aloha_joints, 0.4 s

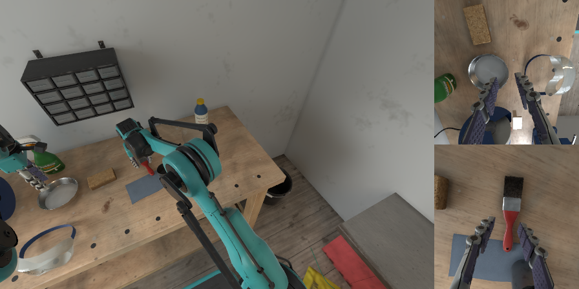R joints -19 50 118 -2 79 12, 708 46 48, 20 2 -98, 13 -99 0, 47. L joints 17 35 100 0 90 -97, 630 360 202, 0 0 -100, -99 -17 0, 35. Torso joints 159. Camera 48 -32 786, 61 -29 -74, -42 -91 0
[0.294, 0.604, 1.745, -0.002, 1.568, -1.695, 0.30, -0.335, 0.873, 2.054, -0.043, 1.373, 0.208, 0.41, 0.159]

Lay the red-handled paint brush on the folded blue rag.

[0.294, 0.602, 1.745, -0.002, 1.568, -1.696, 0.30, -0.311, 0.959, 1.975, -0.002, 1.564, 0.056, 0.48, 0.159]
